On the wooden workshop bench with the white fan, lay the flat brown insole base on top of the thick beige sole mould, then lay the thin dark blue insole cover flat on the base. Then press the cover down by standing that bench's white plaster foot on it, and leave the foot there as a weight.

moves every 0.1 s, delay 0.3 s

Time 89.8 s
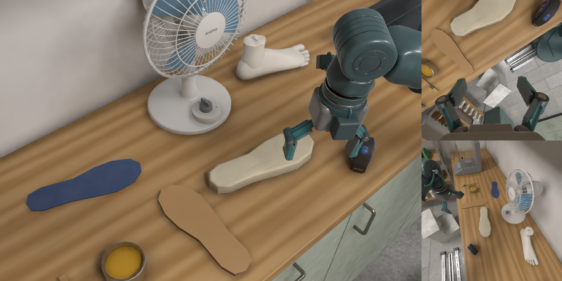C548 R546647377494600505599506512096e573598376

hold
R499503501499504500500
R497508503497509500500
R495514506494517499500
R494518507492524499500
R493520508491529500500
R494519507490531501500
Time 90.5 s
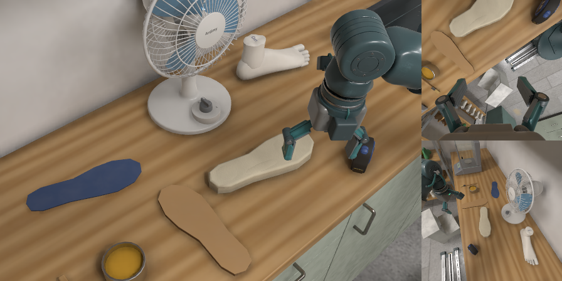C548 R545648378494600503600506504096e572600377

R494518507490532502500
R494517507491532502500
R494517506491532503500
R494516506492533504500
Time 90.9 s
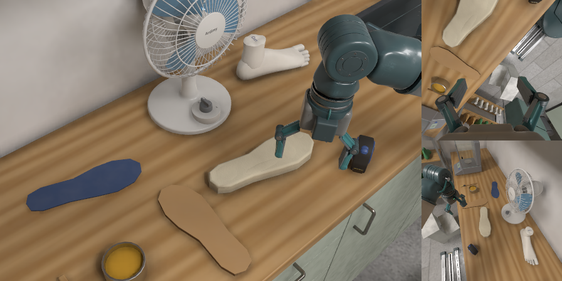C548 R543654380493600495596505472096e571605383

R494515506493533504500
R494514506493533504500
R494515506494533505500
R495515506495533505500
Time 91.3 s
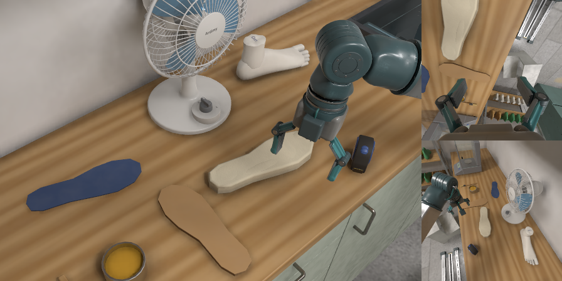C548 R541660382487599489580504440096e572610388

R495515506496533505500
R495514507496533505500
R494514507497533505500
R494514507497533505500
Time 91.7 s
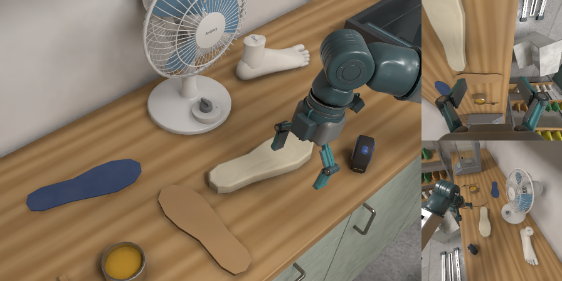C548 R539664384478597490554503416096e576615389

R495515506498533505500
R495515507499534505500
R495515507499534505500
R495515507500534504500
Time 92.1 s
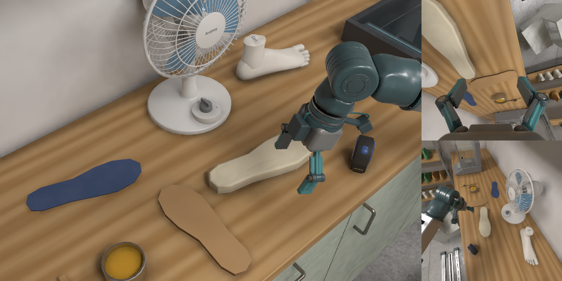C548 R537669386471596496520502402096e578620388

R495516508500534504500
R494516508500534503500
R494517508500533503500
R494517508500533502500
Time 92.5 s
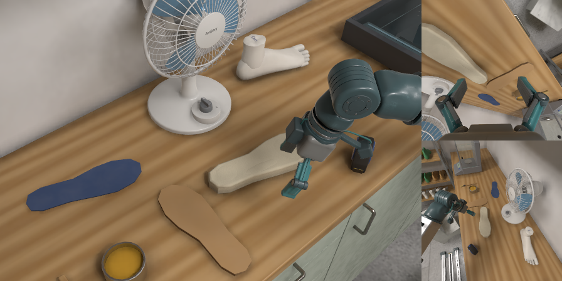C548 R536674389467594507484501401096e579625385

R494519509501534502500
R494520510501534501500
R494520509500531501500
R494519508500525501500
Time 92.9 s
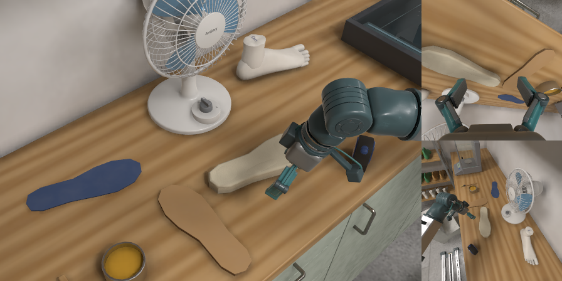C548 R534679391469593519450501414096e576629381

R496514506500517501500
hold
R499504501500504500500
hold
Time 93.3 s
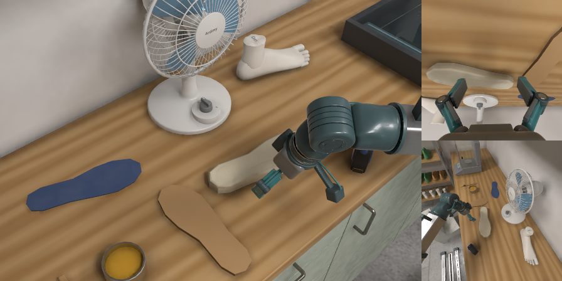C548 R532685394475593527427500432096e571635379

hold
R500500500
hold
B505500500
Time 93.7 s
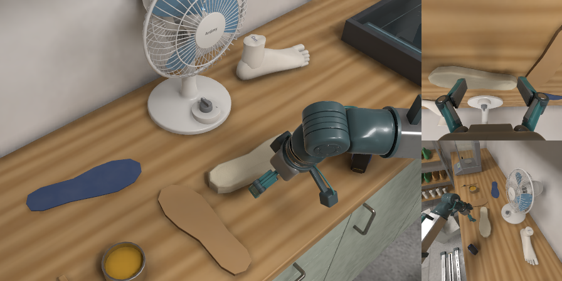C548 R532686394476593528424500435096e570635379

B516500500
B532500500
B546500501
B556500501
B558501500
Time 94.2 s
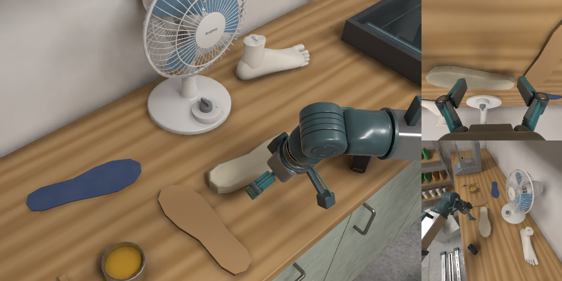C548 R527685391475593528424500435096e566635375

B555501500
B546500500
B532500501
B516500500
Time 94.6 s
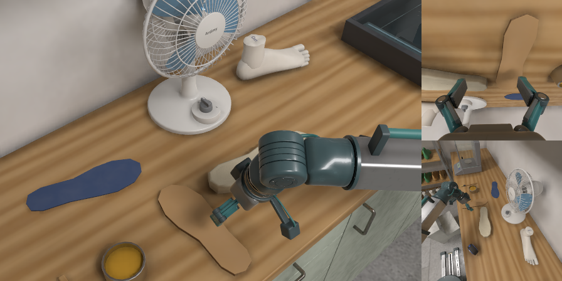C548 R509686374476593528424500435096e548635359

hold
hold
hold
hold
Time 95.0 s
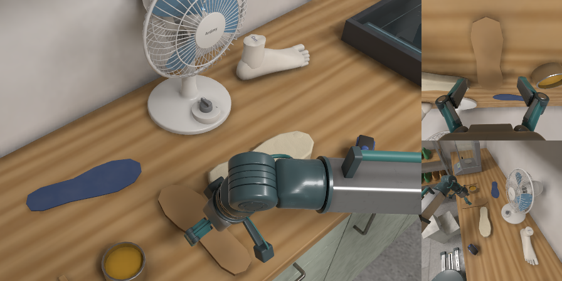C548 R502686369476593528424500435096e541635353

hold
hold
R498510503
R495521506
R492533510
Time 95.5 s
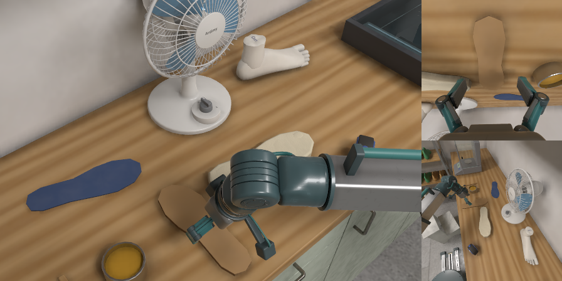C548 R502686369475593528424500435096e541635354

R491539512
R492535510
R494526508
hold
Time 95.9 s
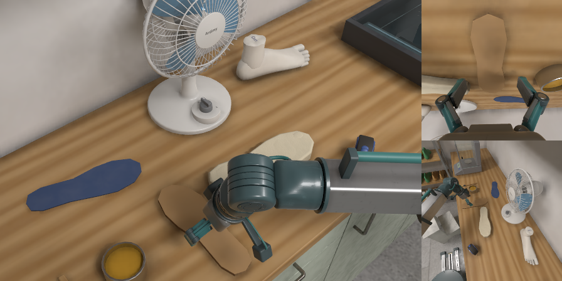C548 R501692371476593528424500435096e539642356

hold
hold
R500501500
R500501500500500500472
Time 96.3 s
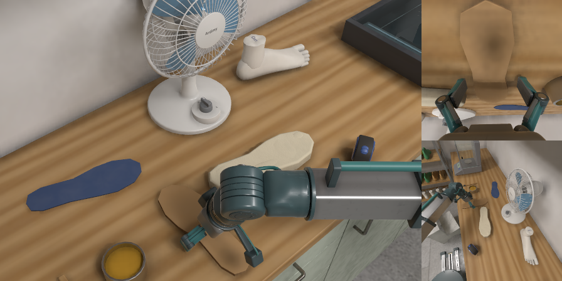C548 R499700373475593528424500435096e538648357

hold
hold
hold
hold
hold
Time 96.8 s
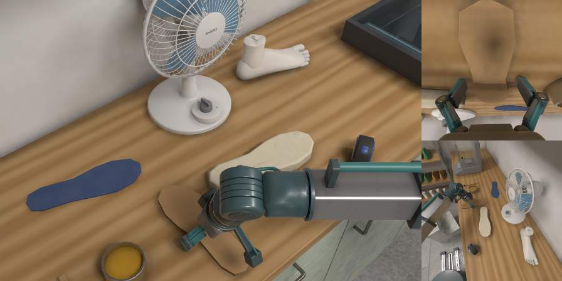C548 R499701373475593528424500435091e538648357

hold
hold
hold
hold
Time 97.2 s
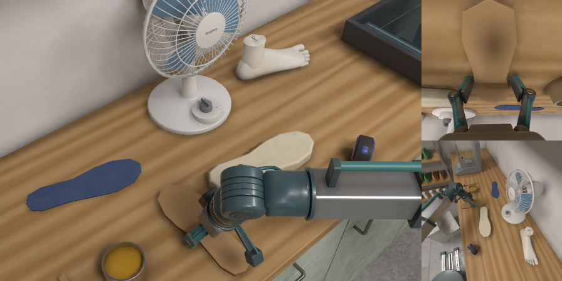C548 R499700373476593528424500435075e538648357

R499489500500500500504
R499475501500501500500
R502458505500506500500
R506450510500512500500
R511457518500520500500
R516470524500526500500
R518482528500530500500
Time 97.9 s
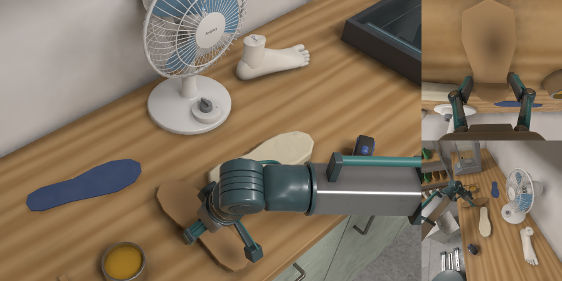C548 R499692374476593529422500437075e537639358

R519490529500532500500
R518494528500533499500
R518496527500533499500
R517496525501533499500
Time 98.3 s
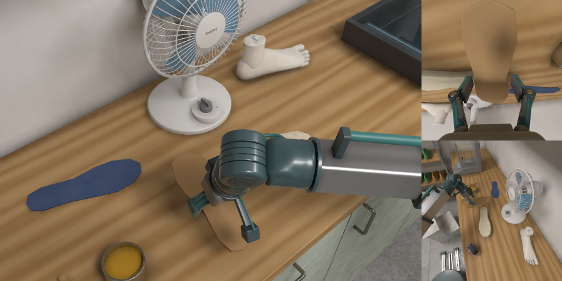C548 R504683381485593534408500460075e537632362

R517496525501533500500
R517496524501533500500
R517497524500533500500
R517497524500533500500
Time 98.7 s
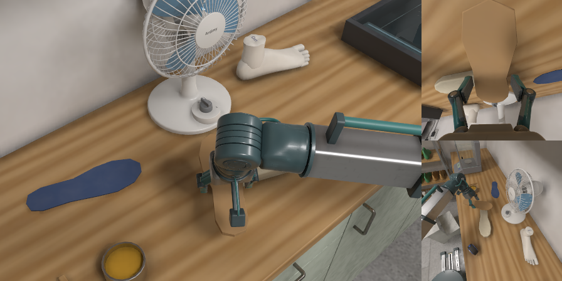C548 R509681389498593537400500495075e535631368

R516497524500533499500
R516497524500533499500
R517497525500532499500
R518497526500532500500
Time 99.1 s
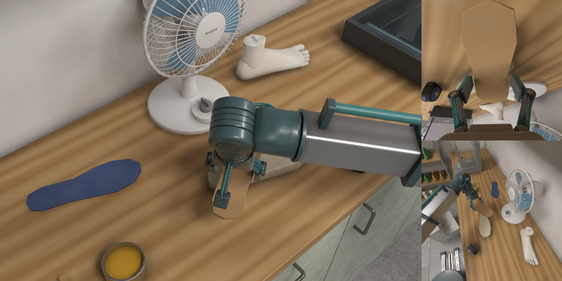C548 R515680397511593536405500530075e533630376

R519497527500532500500
R520498530500533500500
R520501530500532499500
R516509525500527499500
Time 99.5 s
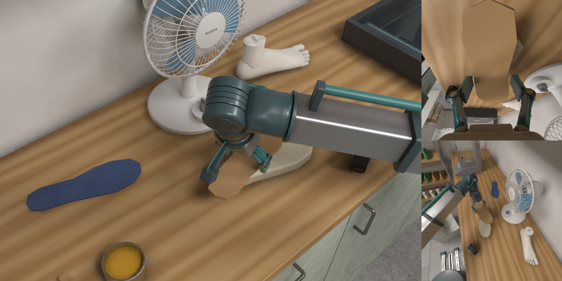C548 R520679405523593529421500561075e531629386

R511516516500520499500
R505515508
hold
hold
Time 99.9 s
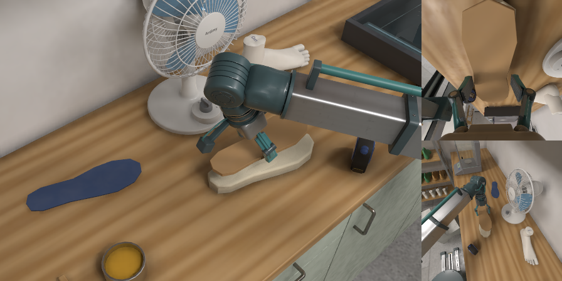C548 R526680414531593520445500584075e532631397

hold
hold
R502508499
R503515499
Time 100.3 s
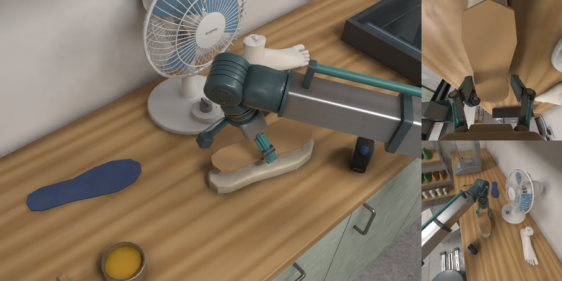C548 R526683415533593518451501587075e531633399

R503523499500501501500
R502524500
R501520500
R500514500
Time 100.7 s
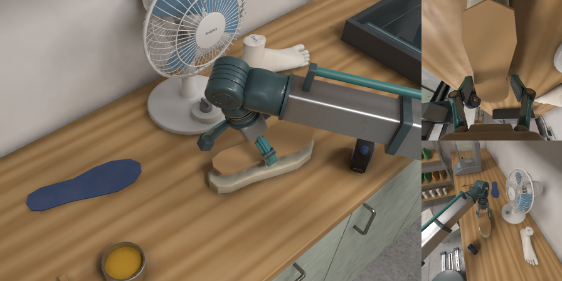C548 R527687415533593518451501587075e532636399

R500508500
hold
hold
R500501500500500500521
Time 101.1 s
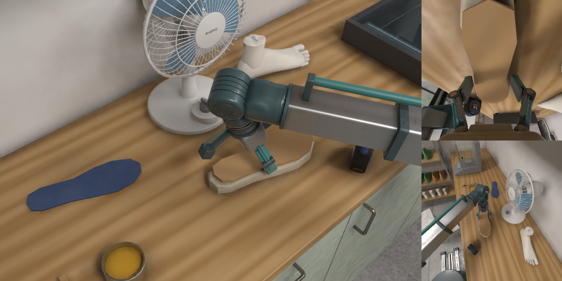C548 R527692415532593518452500588075e533641399

hold
hold
hold
R500500500
hold
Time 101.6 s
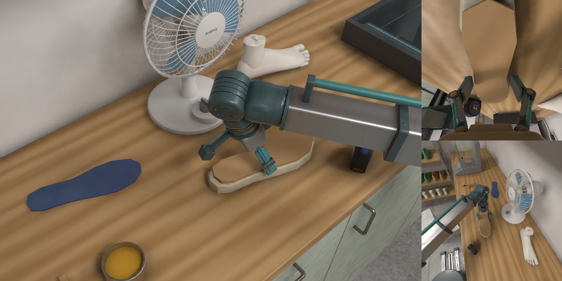C548 R527693415532593518452500588081e533641399

R499498500
R495487498
R489475495
R474466493
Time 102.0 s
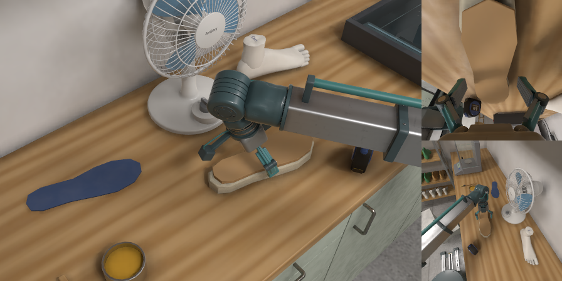C548 R527693415532593518452500588096e533641399

R460464491
R444472492
R434482492500499499500
R429491493500497499500
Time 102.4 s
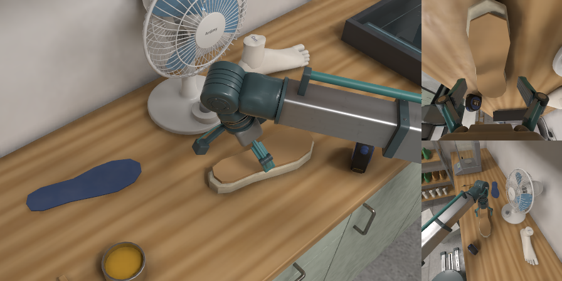C548 R521684413532593518452500588096e527634397

R429496494500493500500
R439498496500485500500
R451499497500477501500
R462499498500471501500
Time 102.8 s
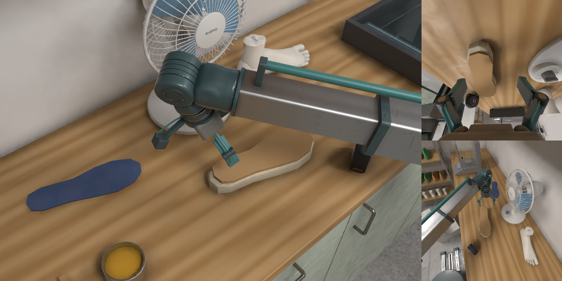C548 R500679411533593519450500586096e506629395

R470500499500468500500
R473500499500466500500
R475500499500466500500
R476500498500466501500
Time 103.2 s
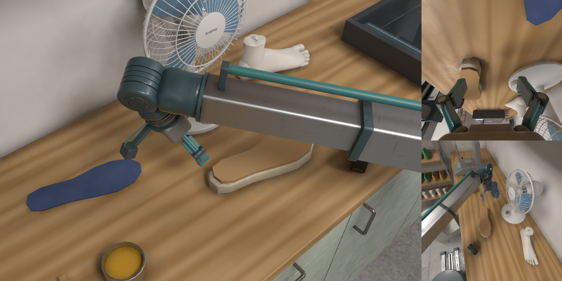C548 R487679410527593525431500573096e497629392

R478499499500466501500
R479499499501466501500
R479499499501466500500
R479500499500466500500
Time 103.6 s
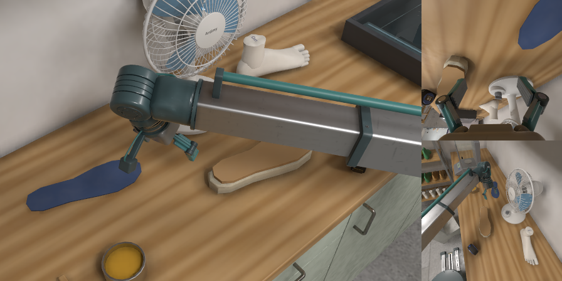C548 R478679409515593534408500539096e494629387

R479500499500466500500
R480500499500466501500
R481500498500466501500
R481499498500466501500
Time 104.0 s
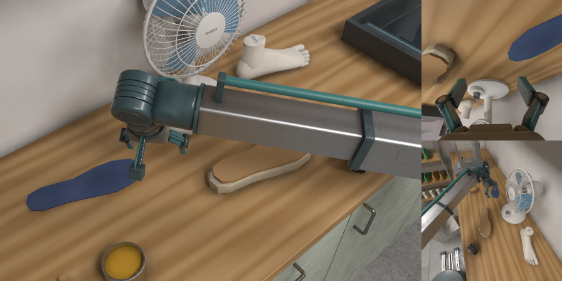C548 R472679409502593537400501503096e495629385

R481499498500467500500
R481499498500467500500
R481500498500466500500
R481500498500466501500
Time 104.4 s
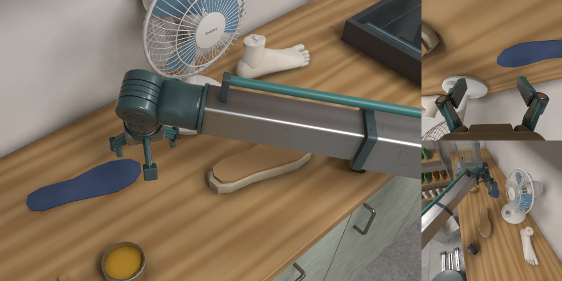C548 R467679408489593536404500471096e497629385

R481500499500466501500
R480500498500466501500
R480499498500466500500
R480499497500466500500
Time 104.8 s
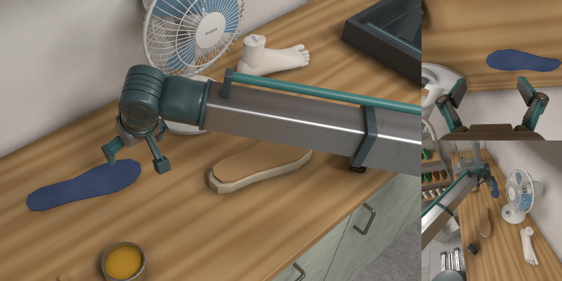C548 R460679408476593529424500435096e498629388

R480499497500466500500
R480500498500466501500
R480500498500466501500
R479501498500467501500
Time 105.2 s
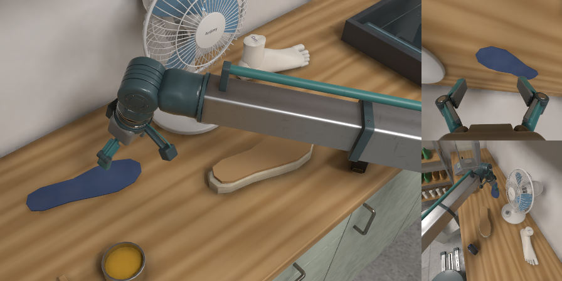C548 R454679407468593518452500412096e496628392

R479501497500467500500
R477501497500466500500
R477503497500466500500
R476507497500466501500
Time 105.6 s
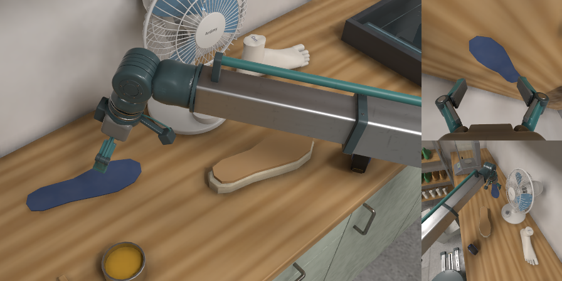C548 R448679406463593507482500402096e494629397

R477511496499467501500
R481517495499472500500
R485519495500479500500
R491515496500487500500
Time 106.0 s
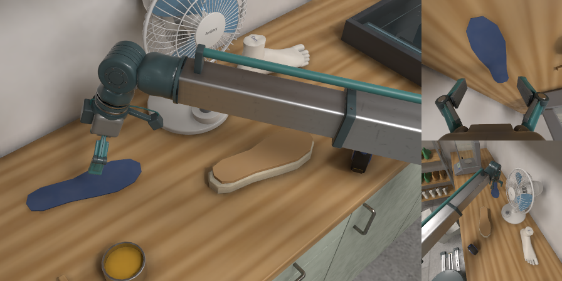C548 R440680405463593492523500403096e485630404

hold
hold
hold
hold
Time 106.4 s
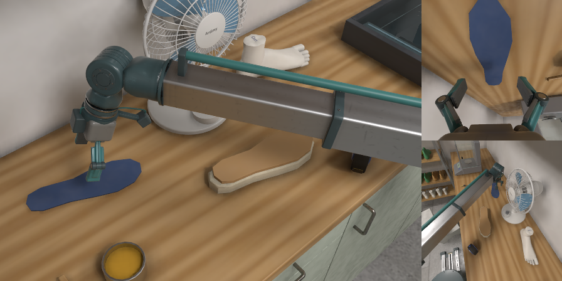C548 R436685404466593485541500409096e480634407

R497511499
R494522497
R489535494500499500500
R487540493
R489535494
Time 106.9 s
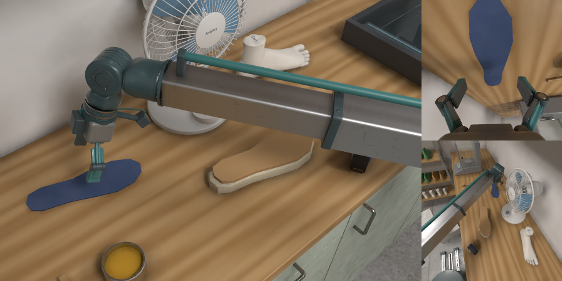C548 R436687403466593485541500409096e479637407

R492526496
R495515498
hold
hold
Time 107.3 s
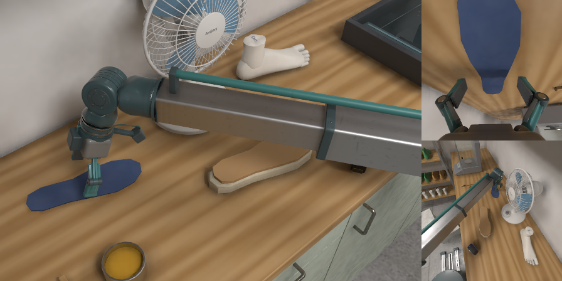C548 R432698401466593484542500409096e476647405

hold
R500500500500500500475
hold
hold
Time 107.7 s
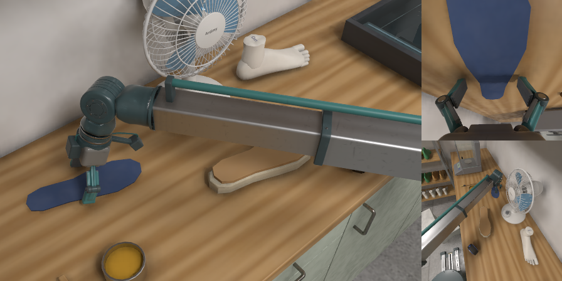C548 R431701401466593484542500409096e475648405

hold
hold
hold
hold
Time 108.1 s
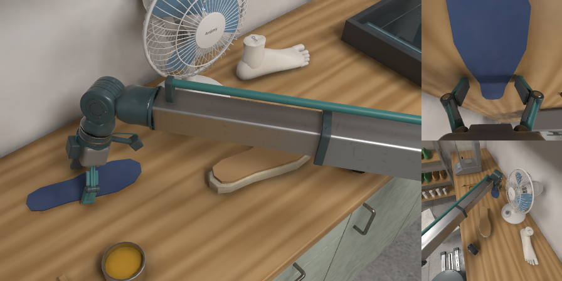C548 R431700401466593484542500409078e475648405

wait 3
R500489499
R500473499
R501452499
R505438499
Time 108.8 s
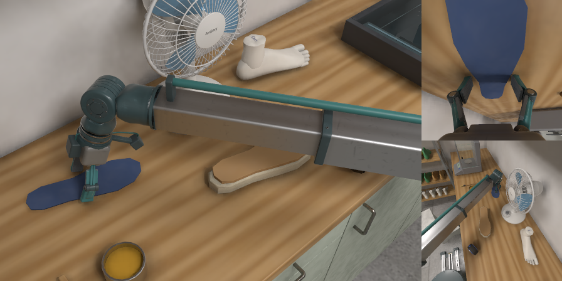C548 R432700401466593485542500409076e475648405

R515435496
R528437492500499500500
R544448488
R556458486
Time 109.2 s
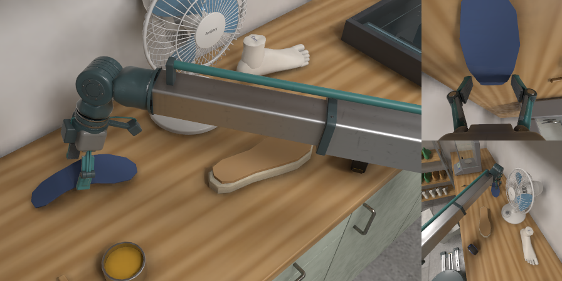C548 R433684401466593484542500409077e476633405

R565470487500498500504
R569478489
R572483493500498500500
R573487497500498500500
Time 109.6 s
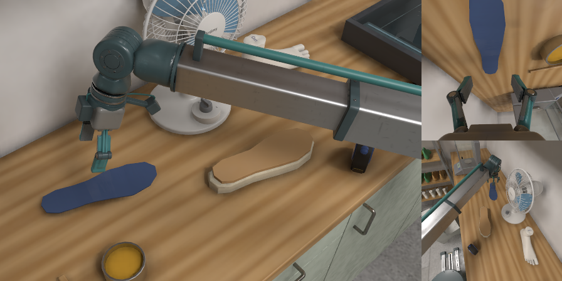C548 R448669397466593484543500410077e492620401

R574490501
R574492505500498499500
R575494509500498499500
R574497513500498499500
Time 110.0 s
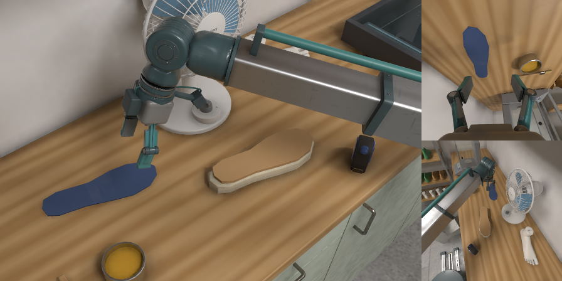C548 R471664396466592484545501411071e514616400

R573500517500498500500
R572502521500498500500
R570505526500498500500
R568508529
